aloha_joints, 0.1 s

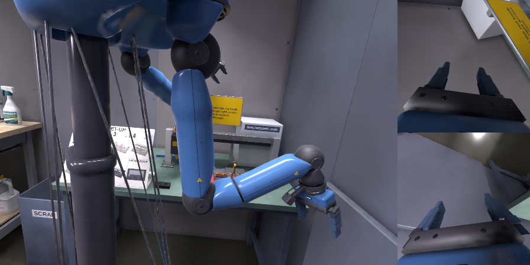R joints 29 0 119 0 -99 -23, 442 -413 134, 31 -17 -94, 12 98 -14, 94. L joints 16 51 115 1 -110 72, 661 374 560, 81 21 -55, -59 16 -79, 64. Torso joints 699. Base. Camera -191 -634 528, 56 79 -25, 82 -56 8
[0.271, 0.894, 2.011, 0.013, -1.921, 1.262, 0.69, 0.501, 0.003, 2.079, 0.002, -1.721, -0.403, 1.00, 0.699, 0.000, 0.000, 0.000]

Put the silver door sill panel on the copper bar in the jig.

[0.396, 0.887, 2.008, 0.131, -1.917, 1.291, 0.69, 0.501, 0.004, 2.079, 0.002, -1.721, -0.403, 1.00, 0.698, 0.000, 0.000, 0.000]
